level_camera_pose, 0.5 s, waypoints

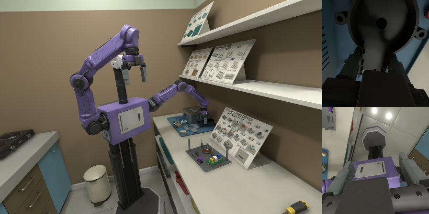R -133 84 743, 1 100 0, -71 0 -70, 94. L 387 623 1371, 0 100 0, 24 0 -97, 57. Base. Camera 682, -2 30 95, 100 8 0
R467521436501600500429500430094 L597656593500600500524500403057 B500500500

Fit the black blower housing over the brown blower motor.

L582632550500600500528500404047
